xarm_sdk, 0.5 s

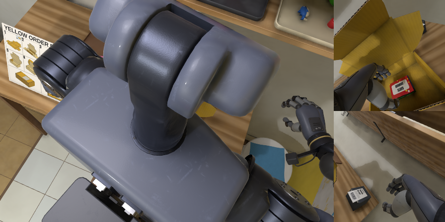R 450 -223 1109, 40 35 -85, 63 57 53, 30, tips 15 24 124, 21 69 125, 4 70 125, -12 70 122, -28 72 109. L 264 115 896, 0 -1 -100, -95 -31 0, 68, tips 15 -5 124, 21 -89 126, 4 -89 126, -12 -90 121, -28 -90 109. Base. Camera -58 -62 1812, 36 18 -91, 59 -80 8
right.set_servo_cartesian([449.8, -223.2, 1109.0, 148.0, 0.2, 131.7])
right.set_gripper_position(267)
right.move_thumb(14.6, 24.4, 123.9)
right.move_index(21.0, 69.3, 125.3)
right.move_middle(4.3, 69.8, 125.3)
right.move_ring(-12.5, 69.9, 121.7)
right.move_little(-27.8, 72.0, 109.4)
left.set_servo_cartesian([263.9, 114.8, 896.0, -179.8, -0.4, -71.9])
left.set_gripper_position(605)
left.move_thumb(14.7, -5.3, 124.3)
left.move_index(21.2, -88.6, 125.5)
left.move_middle(4.1, -88.7, 125.6)
left.move_ring(-12.2, -89.6, 121.4)
left.move_little(-27.5, -90.0, 109.0)
base.move(0.0, 0.0, 0.0)

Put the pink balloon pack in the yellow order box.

right.set_servo_cartesian([449.5, -222.8, 1109.2, 148.0, 0.2, 131.7])
right.move_thumb(14.7, 24.4, 123.9)
right.move_index(21.0, 69.2, 125.2)
right.move_middle(4.3, 70.2, 124.9)
right.move_ring(-12.5, 70.4, 121.2)
right.move_little(-27.6, 71.4, 109.4)
left.set_servo_cartesian([230.2, 233.9, 929.2, -180.1, -0.1, -43.7])
left.set_gripper_position(701)
left.move_thumb(14.6, 1.0, 124.3)
left.move_index(21.2, -94.5, 125.6)
left.move_middle(4.1, -94.7, 125.6)
left.move_ring(-12.2, -94.9, 121.4)
left.move_little(-27.5, -95.3, 107.5)
base.move(0.1, 0.0, 0.0)
